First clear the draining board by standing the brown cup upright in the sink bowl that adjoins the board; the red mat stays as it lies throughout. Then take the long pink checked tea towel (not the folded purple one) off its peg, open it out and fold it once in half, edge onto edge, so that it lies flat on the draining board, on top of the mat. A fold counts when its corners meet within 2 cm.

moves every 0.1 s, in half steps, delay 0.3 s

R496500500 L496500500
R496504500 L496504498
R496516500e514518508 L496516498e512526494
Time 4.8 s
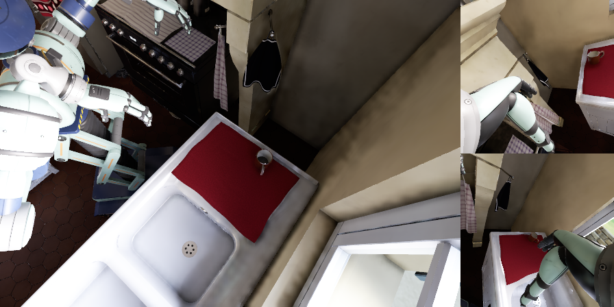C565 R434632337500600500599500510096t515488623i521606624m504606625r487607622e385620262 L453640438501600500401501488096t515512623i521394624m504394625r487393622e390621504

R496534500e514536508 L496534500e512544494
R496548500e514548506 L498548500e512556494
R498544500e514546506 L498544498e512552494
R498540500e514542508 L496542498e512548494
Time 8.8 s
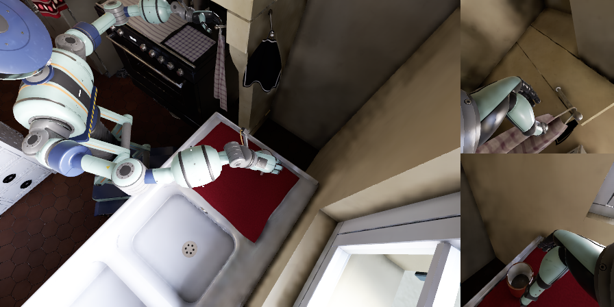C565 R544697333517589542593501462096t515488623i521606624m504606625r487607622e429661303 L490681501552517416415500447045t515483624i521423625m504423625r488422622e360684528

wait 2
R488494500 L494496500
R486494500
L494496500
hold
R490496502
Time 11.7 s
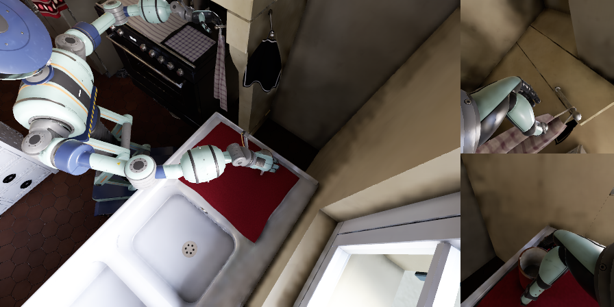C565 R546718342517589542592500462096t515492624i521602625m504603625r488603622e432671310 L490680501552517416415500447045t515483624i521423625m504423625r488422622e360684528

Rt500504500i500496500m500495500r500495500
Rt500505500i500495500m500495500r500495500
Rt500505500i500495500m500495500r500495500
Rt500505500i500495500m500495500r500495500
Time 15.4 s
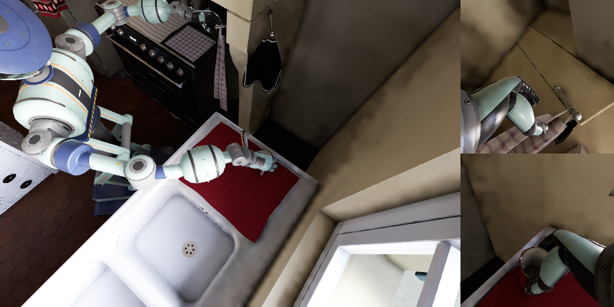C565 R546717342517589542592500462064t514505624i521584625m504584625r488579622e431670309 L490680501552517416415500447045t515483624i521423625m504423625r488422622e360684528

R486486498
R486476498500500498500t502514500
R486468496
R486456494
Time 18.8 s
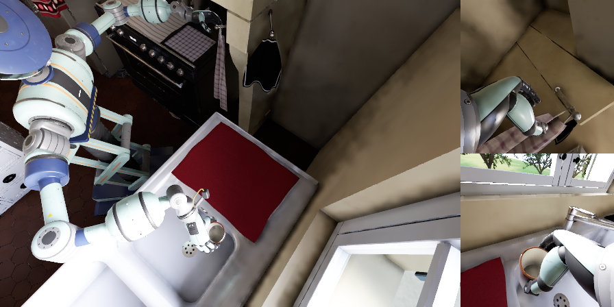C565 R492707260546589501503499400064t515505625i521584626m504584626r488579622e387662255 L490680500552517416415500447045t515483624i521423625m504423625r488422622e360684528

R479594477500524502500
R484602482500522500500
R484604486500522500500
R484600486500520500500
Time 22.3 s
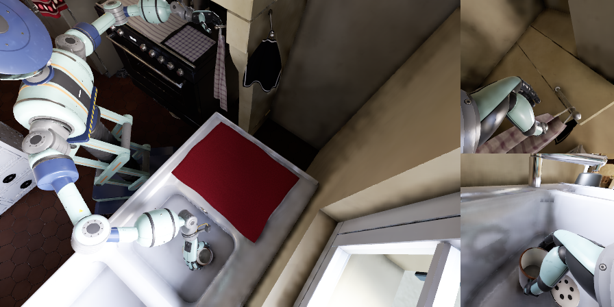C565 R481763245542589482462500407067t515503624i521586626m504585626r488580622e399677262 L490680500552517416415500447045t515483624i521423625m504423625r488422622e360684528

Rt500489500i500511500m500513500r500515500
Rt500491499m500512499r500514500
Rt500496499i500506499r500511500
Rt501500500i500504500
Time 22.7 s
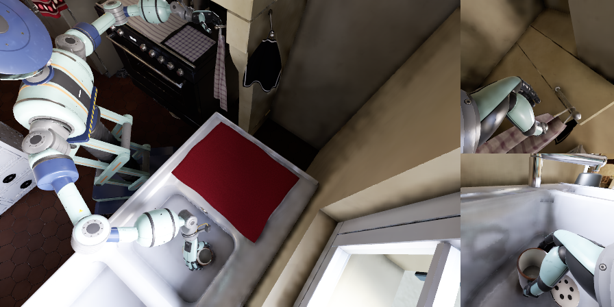C565 R481763245542589482462500407081t515497625i521593626m504592626r488588622e399677262 L490680500552517416415500447045t515483624i521423625m504423625r488422622e360684528

Rt500501501
hold
L496498498
L500498496
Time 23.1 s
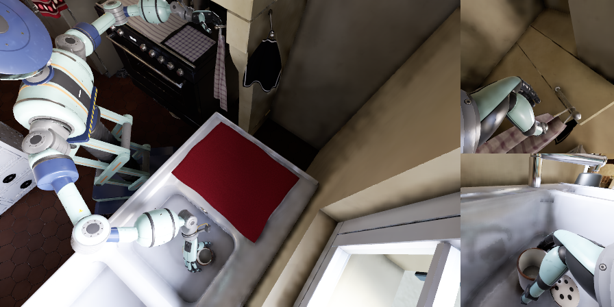C565 R481763245542589482462500407095t515491624i521601625m504602625r488601622e399677262 L490680500552517416415500447045t515483624i521423625m504423625r488422622e360684528

L504500490
L508502484
L511504478
L515506474
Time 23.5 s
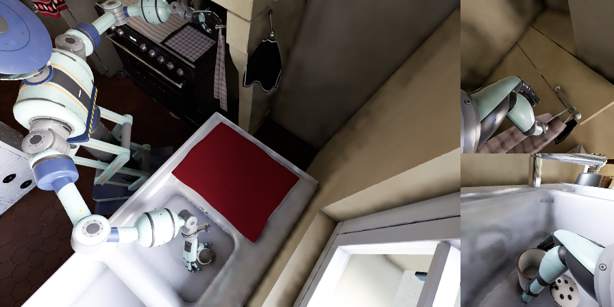C565 R481763245542589482462500407095t515492624i521602626m504602625r488601622e399677262 L490680500552517416415500447045t515483624i521423625m504423625r488422622e360684528

L517506472500500500500
L515504474
L511502478
L508502484
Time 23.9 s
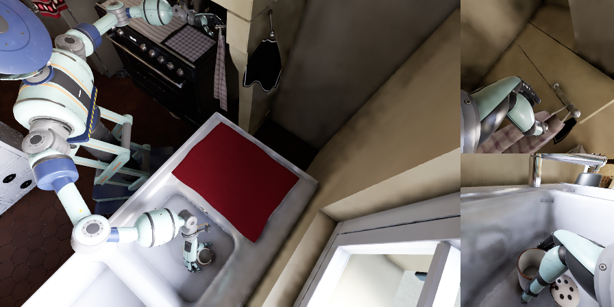C565 R481763245542589482462500407095t515492624i521602626m504602625r488601622e399677262 L494682495552517416415500447045t515483624i521423625m504423625r488422622e365685526

L502500490
hold
hold
hold
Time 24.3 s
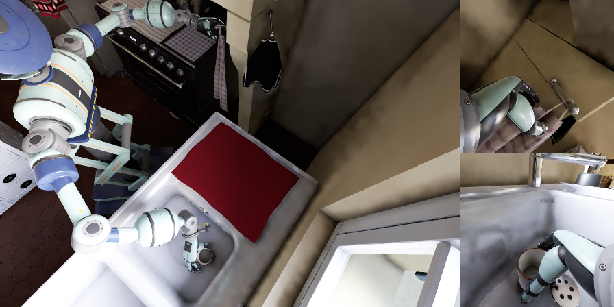C565 R481763245542589482462500407095t515492624i521602626m504602625r488601622e399677262 L497683491552517416415500447045t515483624i521423625m504423625r488422622e367685525

hold
R498500498
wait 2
R496498500
hold
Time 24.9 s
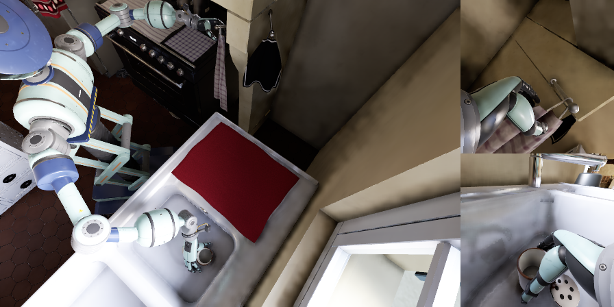C565 R481763245542589482462500407095t515492624i521602626m504602625r488601622e399677263 L497683491552517416415500447045t515483624i521423625m504423625r488422622e367685525

hold
R494490500 L498496498t500497500i500502500m500502500r500502500
R492480502 Lt500495500i500505500m500505500r500505500
R488466502 Lt500495500m500505500r500505500
R484454504 Lt500496500i500505500m500505500r500505500
R482444505 Lt500496500i500505500m500505500r500505500
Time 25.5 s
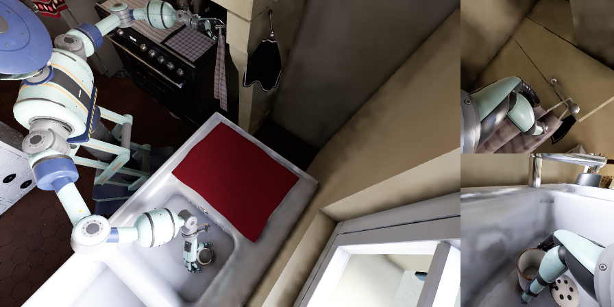C565 R481761246543589482462500407095t515492624i521602626m504602625r488601622e398677262 L498683491552517416415500447040t515481624i521425625m504426625r488424622e368685525

R480436507 Lt500496500i500505500m500505500r500505500
R480428509 Lt500496500i500505500m500505500r500505500
R480422509 Lt500496500i500505500m500505500r500505500
R482414509 Lt500496500i500505500m500505500r500505500
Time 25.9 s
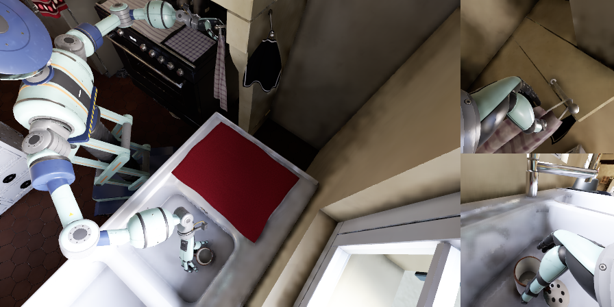C565 R478750247543589482462500407095t515492624i521602626m504602625r488601622e392673258 L497683491552517416415500447029t515476624i521432625m504432625r488431622e368685525

R484410508 Lt500495500i500505500m500505500r500505500
R484404508 Lt500495500i500505500m500505500r500505500
R484404508e508474506 Lt500495500i500505500m500505500r500505500
R484402508 Lt500495500i500505500m500505500r500505500
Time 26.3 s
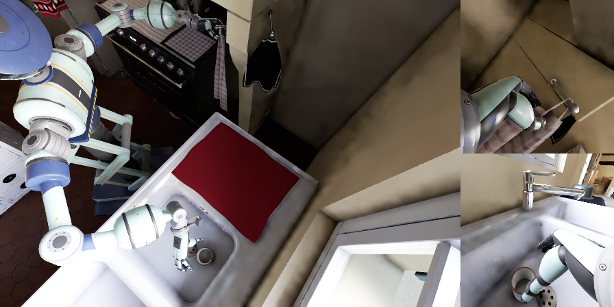C565 R474731249543589482462500407095t515492624i521602626m504602625r488601622e385669254 L497683491552517416415500447018t515471624i521438625m504438625r488437622e368685525

R484402508498500500500 Lt500495500i500506500m500505500r500505500
R486412508 Lt500495500i500506500m500505500r500505500
R488426506 Lt499495500i500506500m500505500r500505500
R490446504 Lt499495500i500506499m500506500r500505500
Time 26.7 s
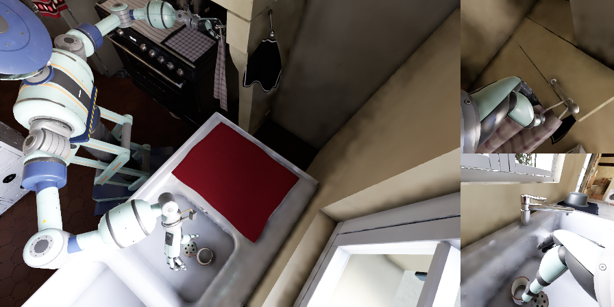C565 R472713251543589482462500407095t515492624i521602626m504602625r488601622e382666253 L497683491552517416415500447007t515466625i521444626m504444626r488443622e368685525

R494466502 Lt500493499i500506498m500506499r500506500
R496484502 Lt500493499i500504499m500502499
R496494500 Lt501483494i499511496m500505497
Lt502472488i498517493m501509495
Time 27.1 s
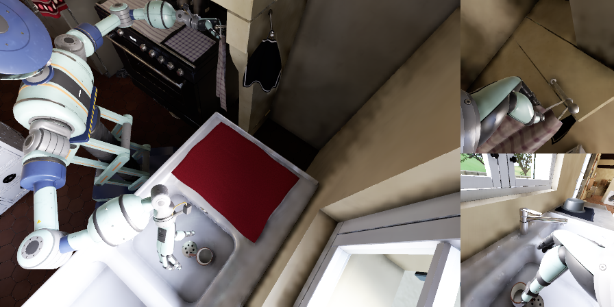C565 R470698252542589482462499407095t515492624i521602626m504602625r488601622e380663253 L497683491552517416415500447000t515464626i521448626m504449627r488450622e368685525

Lt504464483i497522490m501512494
Lm501511494
hold
Lt504465483m502511494
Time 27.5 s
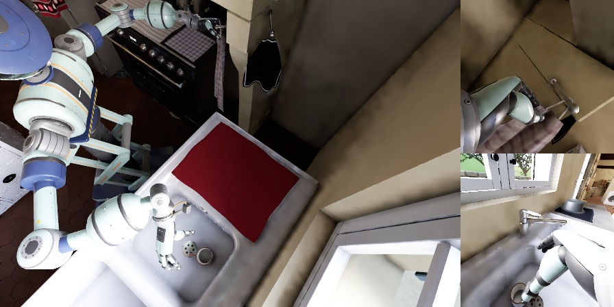C565 R470698252542589482462499407095t515492624i521602626m504602625r488601622e380663253 L497683491552517416415500447000t515462625i520449626m504449626r488452622e368685525

hold
hold
Li498522490
hold
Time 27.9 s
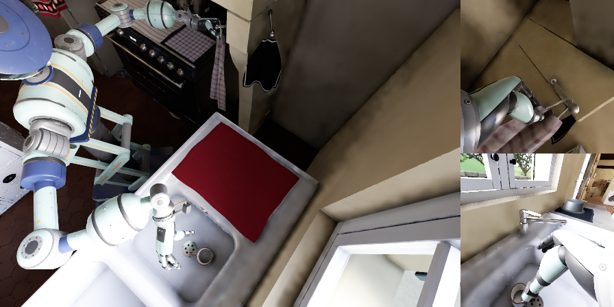C565 R470698252542589482462499407095t515492624i521602626m504602625r488601622e380663253 L497683491552517416415500447000t515462625i521449626m501450626r488452622e368685525

hold
hold
hold
hold
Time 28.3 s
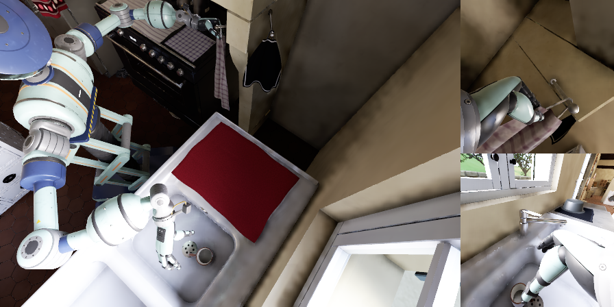C565 R470698252542589482462499407095t515492624i521602626m504602625r488601622e380663253 L497683491552517416415500447000t515462625i521449626m501450626r488452622e368685525

hold
hold
hold
hold
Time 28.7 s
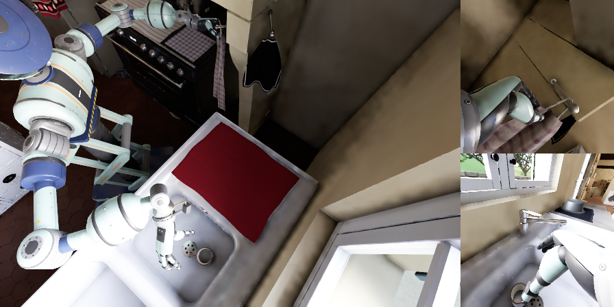C565 R470698252542589482462499407095t515492624i521602626m504602625r488601622e380663253 L497683491552517416415500447000t515462625i521449626m501450626r488452622e368685525

hold
hold
hold
hold
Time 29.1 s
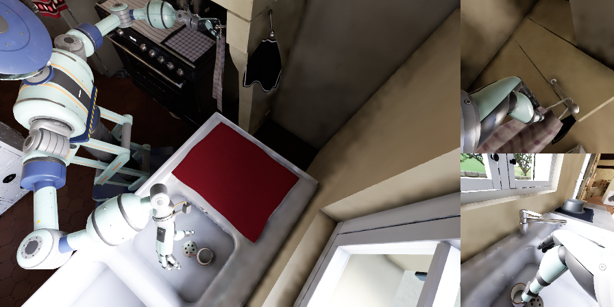C565 R470698252542589482462499407095t515492624i521602626m504602625r488601622e380663253 L497683491552517416415500447000t515462625i521449626m501450626r488452622e368685525

hold
hold
hold
hold
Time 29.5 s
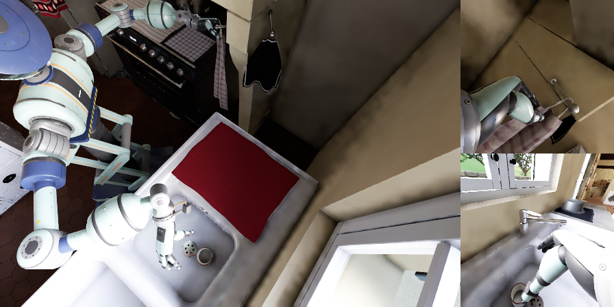C565 R470698252542589482462499407095t515492624i521602626m504602625r488601622e380663253 L497683491552517416415500447000t515462625i521449626m501450626r488452622e368685525

hold
hold
hold
hold
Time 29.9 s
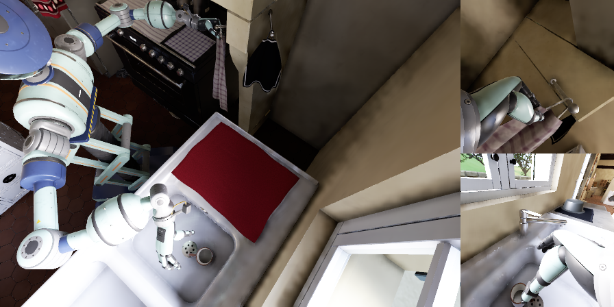C565 R470698252542589482462499407095t515492624i521602626m504602625r488601622e380663253 L497683491552517416415500447000t515462625i521449626m501450626r488452622e368685525

hold
hold
hold
hold
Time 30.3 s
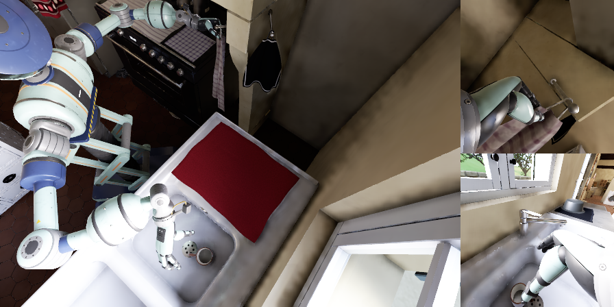C565 R470698252542589482462499407095t515492624i521602626m504602625r488601622e380663253 L497683491552517416415500447000t515462625i521449626m501450626r488452622e368685525

hold
hold
hold
hold
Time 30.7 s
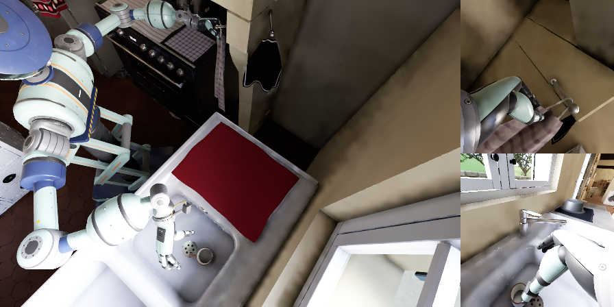C565 R470698252542589482462499407095t515492624i521602626m504602625r488601622e380663253 L497683491552517416415500447000t515462625i521449626m501450626r488452622e368685525

hold
hold
hold
hold
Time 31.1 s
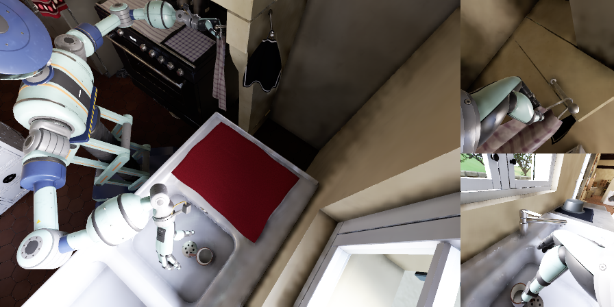C565 R470698252542589482462499407095t515492624i521602626m504602625r488601622e380663253 L497683491552517416415500447000t515462625i521449626m501450626r488452622e368685525

hold
hold
hold
hold
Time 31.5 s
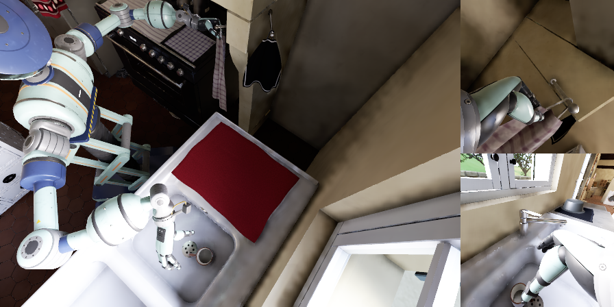C565 R470698252542589482462499407095t515492624i521602626m504602625r488601622e380663253 L497683491552517416415500447000t515462625i521449626m501450626r488452622e368685525

hold
hold
R494492510506500502500i500502499m500499500 L492494498
R491484522514498506500t500504500i500498500m500495500r500496500 L486488496
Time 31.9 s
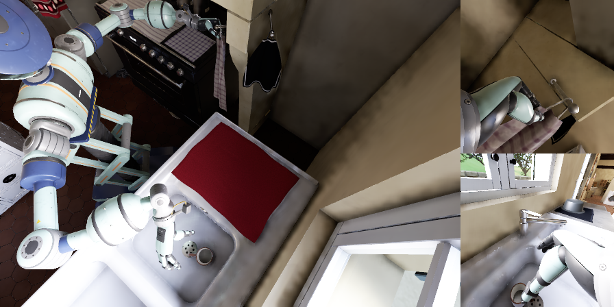C565 R470698252542589482462499407095t515492624i521602626m504602625r488601622e380663253 L497683491552517416415500447000t515462625i521449626m502450626r488452622e368685525

R485472540526498507500t500507500i500495500m500492500r500493500 L478480495
R478462555536500511500t500509500i500493499m500490500r500490500 L472470493
R474452569546498513500t500510500m500490500r500490500 L468462491
R472448579552498515500t500511500i500498498m500489500r500489500e533464521 L468456489
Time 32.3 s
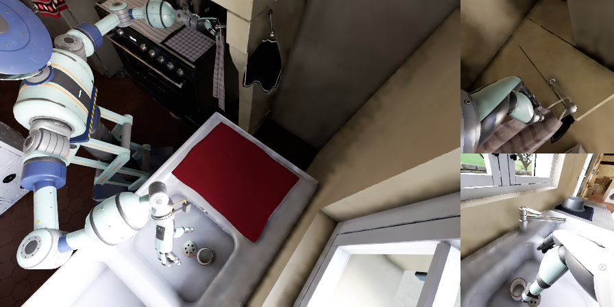C565 R468695257539592492463508408085t515496625i521596627m504597625r488597622e381662253 L495682490552517416415500447000t515462625i521449626m502450626r488452622e366683526

R470448583554498516500t500511500i500497499m500489500r500489500e533460523 L472454489
R470448583555496518500t500510500i500493500m500489500r500489500e529458523 L478452493
R472450583557496518500t500509500i500490500m500495500r500495500e529462523 L478450493
R472452585556498516500t500502500i500489500m500495500r500496500e529470521 L478444491500502500500
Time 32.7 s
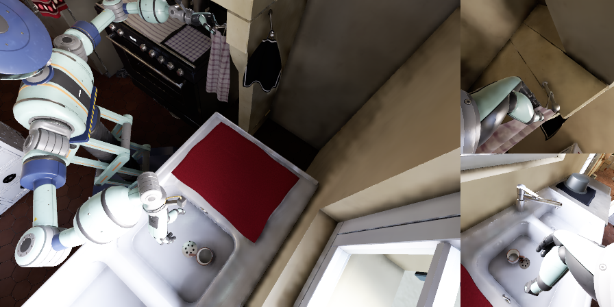C565 R463684275530592526461537416063t515509625i521591626m504583625r488584622e383656255 L489673488552517416415500447000t515462625i521449626m502450626r488453622e361678528

R478462585556498516500t500502500i500490500e533482521 L476452489
R488472588557498518500t500502500i500496500m500498500e541486525 L472454491500502500500
R503486592555498522500t500501500 L464462491500508500500
R513498596555498522500t501507499i500497500m500498500 L458470487500514500500
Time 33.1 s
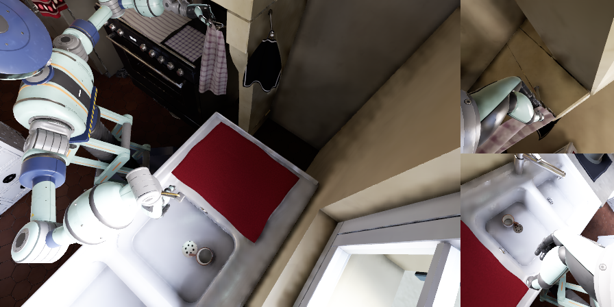C565 R457674295518576563457563436046t515516625i521578626m504576625r488577622e385652257 L485663487551517416415500448000t515462625i521449626m501450626r488452622e358674529

R521510599557498522500t500501500i500499500m500499500 L454480483500520500500
R527516599557498524500i500499500m500501500 L453488477500526500500
R527518601555498524500 L459496465498532500500
R527520601553498525500t500499500m500501500e569528546 L467502457496536500500
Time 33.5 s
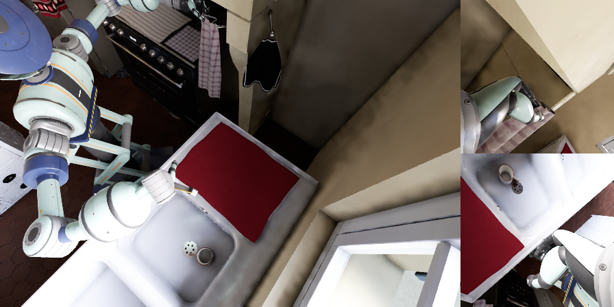C565 R459672315508551586447575460040t515520624i521575626m504574625r488576622e390652260 L478657485545518413411500454000t515462625i521449626m501450626r488452622e355673530

R523518603551498527500e571528552 L476508443496540500500
R515514604543496529500e572530558 L486512434496542498500e571524478
R505510608535494533500e576534566 L490516426496542500500
R497506606527492535500e572532570 L492516426496542500500
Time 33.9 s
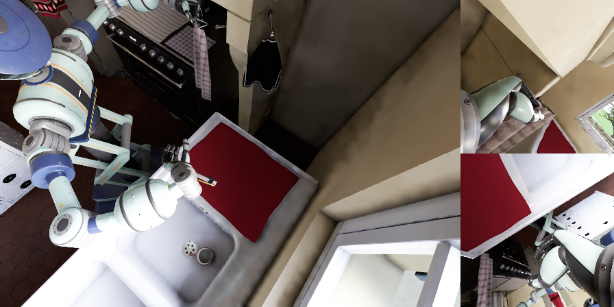C565 R465674340499510600432573492042t515518625i521575626m504576625r488576622e403658267 L469657475519516403402499480000t515461625i521449626m501450626r488452622e356677530

R489504606519490537500e572528578 L492518426496542500500
R483500609515486540500e568528586 L492516422496542500500e591538451
R483498609515486540500e565532590 L492516422496540500500e592544443
R483498609515486540500e561538594 L490518424496540500500e594546435
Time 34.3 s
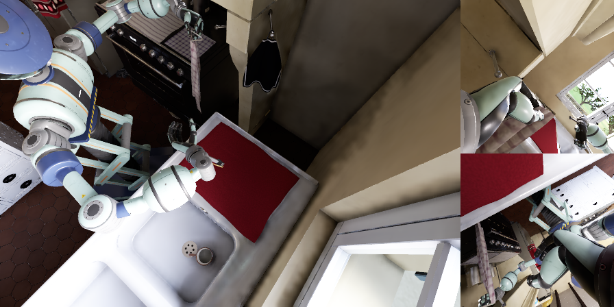C565 R466674364493488599415553500042t515518625i521575626m504576625r488576622e415663278 L467661458487513402401499513000t515461625i521448626m501449627r488452622e369681525

R483496607515486542500e555542599 L490514432496538500500e586536434
R481496605513486540500e549544601 L492512442496532500500e572526438
R483496595513488536500e541544599 L493508458496522500500
R484496580511490530500 L493504472498514500500
